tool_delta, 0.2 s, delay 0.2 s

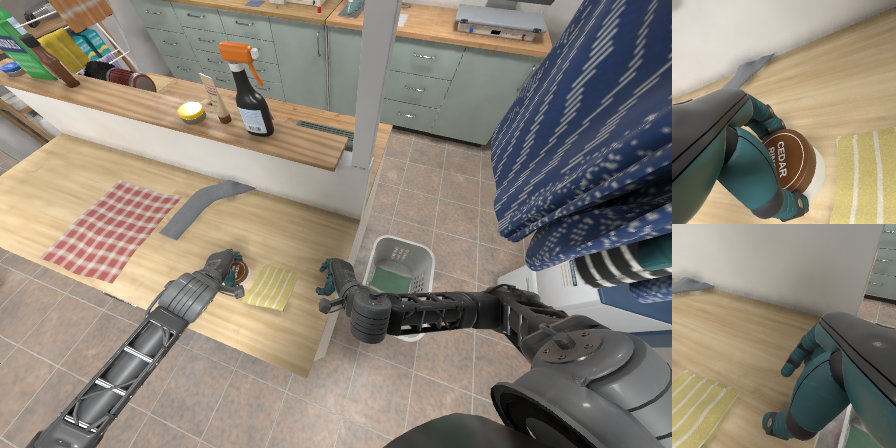R -41 613 175, -55 83 5, 14 3 99, 27, tips 15 18 124, 15 76 125, 7 43 75, -10 40 66. L -289 638 197, -1 100 0, 20 1 -98, 60, tips 15 -12 124, 24 -86 126, 6 -86 125, -11 -43 56. Base. Camera 722, 0 87 50, 100 0 0

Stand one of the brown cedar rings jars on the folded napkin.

R500500500500500500501t500500500i500501500m500500500r500500500 L571532511500500500486t501471494i499514499m500516497r500501501 B500500500
